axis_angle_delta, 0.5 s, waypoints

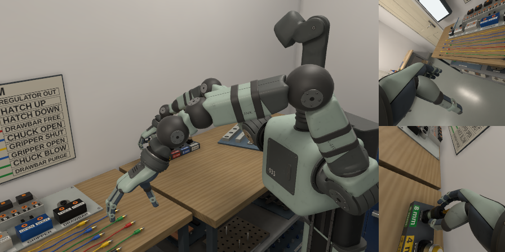R 379 -701 944, 0 1 -100, 99 -14 0, 40, tips 12 13 104, 20 65 105, 6 65 105, -8 34 55. L 570 72 1155, 0 0 -100, -100 0 0, 81, tips 13 10 103, 18 -89 104, 3 -89 105, -11 -90 102. Base. Camera 644 696 1579, -30 -89 -35, -94 33 -3

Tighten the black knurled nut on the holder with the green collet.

right position: -0.2 -0.2 -0.1; rotation: 0.00 0.01 1.00 22.2; gripper: 1.5; thumb: 0.1 1.9 -0.4; index: -0.1 -1.0 -0.2; middle: -0.1 -1.0 -0.2; ring: 0.0 0.0 -0.2
left position: 0.0 0.1 0.0
base: 0.0 0.0 0.0
